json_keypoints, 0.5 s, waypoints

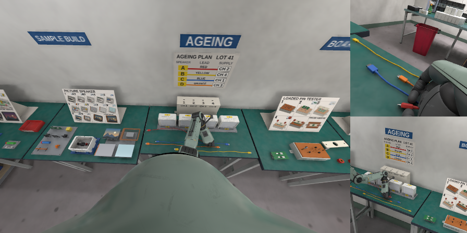R 488 -298 778, 6 -37 -93, -98 -20 2, 4, tips 23 40 127, 24 73 129, 8 52 86, -13 49 77. Base. Camera 102 -1 1676, 58 -1 -81, -2 -100 0
{"arm": {"points": [481.0, -254.4, 889.3, 499.8, -296.0, 777.6, 476.3, -300.8, 778.0], "thumb": [22.6, 39.5, 127.1], "index": [24.0, 73.3, 129.1], "middle": [8.3, 52.0, 86.4], "ring": [-13.4, 48.6, 76.6]}, "base": [0.0, 0.0, 0.000]}

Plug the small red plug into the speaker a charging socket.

{"arm": {"points": [475.7, -254.1, 883.0, 500.2, -294.4, 771.6, 471.5, -302.4, 772.2], "thumb": [22.1, 35.3, 129.5], "index": [23.3, 77.0, 131.3], "middle": [8.3, 52.0, 88.6], "ring": [-13.3, 48.5, 79.7]}}
